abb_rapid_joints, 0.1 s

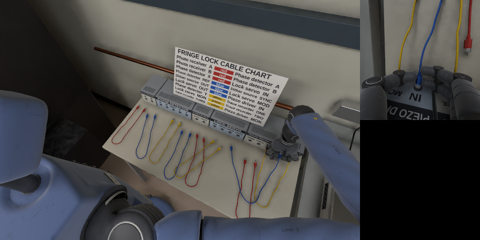R joints 106 67 -121 102 -77 -5 31, 677 -605 33, 0 -16 -99, -5 99 -16, 8, tips 0 -18 158, 15 10 160, -15 15 160. Torso joints 747. Base. Camera 135 -369 1001, 45 31 -84, 47 -88 -7
MoveAbsJ [105.7,66.7,-121.4,101.6,-77.3,-5.2,31.2], vmax, fine, tool0;
g_MoveTo 8.1;
Set_thumb [0.0,-18.3,158.3];
Set_index [15.2,9.9,160.5];
Set_middle [-15.2,14.6,160.3];
Set_torso [747.0];
Set_base [0.0,0.0,0.0];

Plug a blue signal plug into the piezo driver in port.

MoveAbsJ [105.6,66.7,-121.4,101.6,-77.2,-5.1,31.1], vmax, fine, tool0;
g_MoveTo 5.6;
Set_thumb [0.0,-18.6,158.5];
Set_index [15.2,3.9,160.5];
Set_middle [-15.2,14.3,160.1];
Set_base [0.1,-0.1,0.0];
